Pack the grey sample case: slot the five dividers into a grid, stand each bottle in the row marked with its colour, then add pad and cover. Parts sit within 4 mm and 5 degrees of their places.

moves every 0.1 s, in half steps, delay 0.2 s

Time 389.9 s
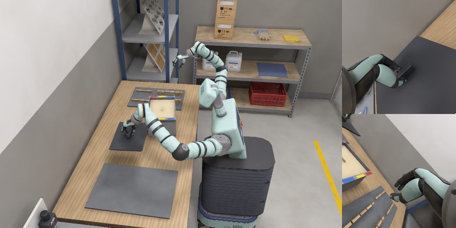C537 R502746722462592493409461483018t513524605i518554605m503554605e588765751 L438770574503600502600498491009t513472604i517450605m503450605e506760525

L550496595503496497500
L548496596503496497500
L548496594
L548494594501498497500
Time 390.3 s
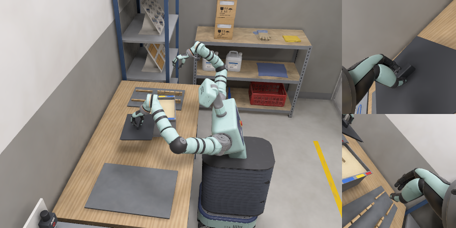C537 R502745722462592493409461483018t513524605i518554605m503554605e588765751 L448770596504600503600496494009t513472604i517450605m503450605e504754534

L548494594503496497500
L547494592503496497500
L549496592501496497500
L549496592502496499500
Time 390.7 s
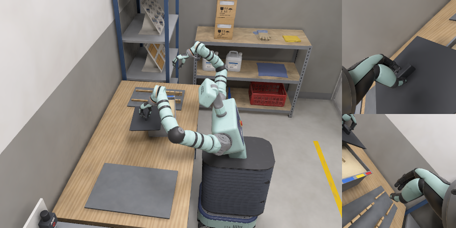C537 R502746722462592493409461483018t513524605i518554605m503554605e588765751 L459770619506600504600494497009t513472604i517450605m503450605e502748548

L550494593504496499500
L548494594504496499500
L547496590502496499500
L545496585502498499500
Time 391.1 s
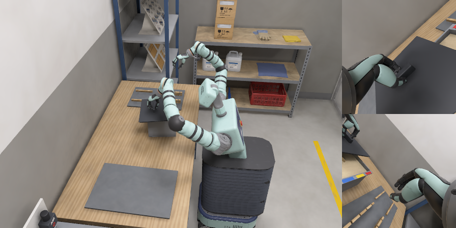C537 R502746722462592493409461483018t513524605i518554605m503554605e588765751 L470770641507600506600493501009t513472604i517450605m503450605e504741566

L537494566502498499500
L526494544502498499500
L514496519
L505496503
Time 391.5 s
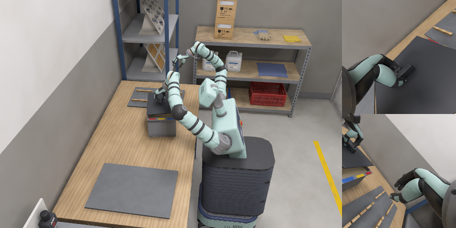C537 R502746722462592492409461483018t513524605i518554605m503554605e588765751 L477770655508599506600492502009t513472604i517450605m503450605e507739580

hold
hold
hold
hold
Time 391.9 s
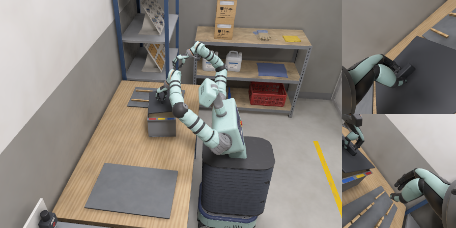C537 R502746722462592493409461483018t513524605i518554605m503554605e588765751 L478770657508599507600492503009t513472604i517450605m503450605e508739581

hold
L501496496
hold
L503494495
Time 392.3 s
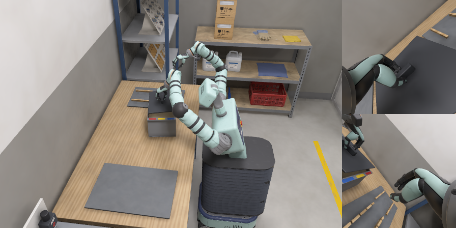C537 R502746722462592492409461483018t513524605i518554605m503554605e588765751 L478770657508599507600492502009t513472604i517450605m503450605e508739581

hold
hold
L503502497502500499500
L503510495504502501500
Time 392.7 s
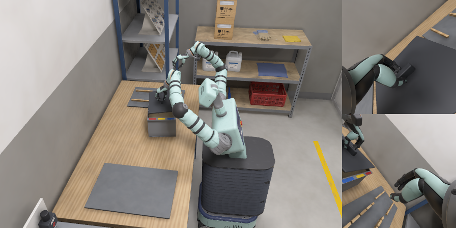C537 R502746722462592492409461483018t513524605i518554605m503554605e588765751 L478770656508599507600492502009t513472604i517450605m503450605e508739580

L501512496506502500500
L501510496506502500500
L503512497
L503516497
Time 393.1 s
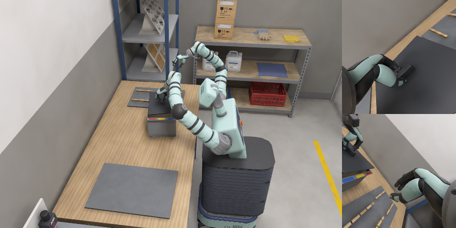C537 R502746722462592492409461483018t513524605i518554605m503554605e588765751 L477773656508599510600492501009t513472604i517450605m503450605e505740578

L498510494
L495502489
L495500489498500501500
L495500489
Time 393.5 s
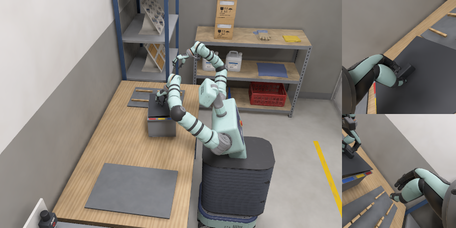C537 R502746722462592492409461483018t513524605i518554605m503554605e588765751 L477776656508599510600492501009t513472604i517450605m503450605e504742576

L498502492497500503500
L503504495495500506500
L503506497494500508500t500486495m500504499
L503506497496500508500
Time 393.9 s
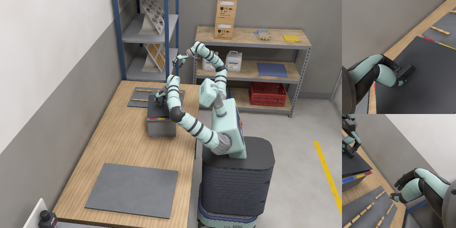C537 R502746722462592492409461483018t513524605i518554605m503554605e588765751 L476778654506599508600493501009t513472604i517450605m503450604e504742576

L504504499495500506500
L504504499495500506500
L504502499
L504500499499500503500
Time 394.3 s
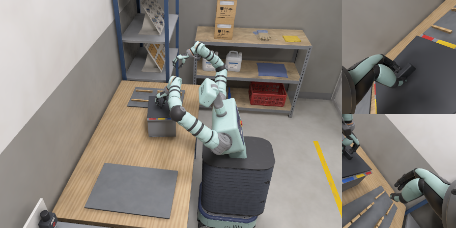C537 R502746722462592492409461483018t513524605i518554605m503554605e588765751 L476780655501600504600499501009t513472604i517450605m503450605e504742578

hold
L503496497
hold
hold
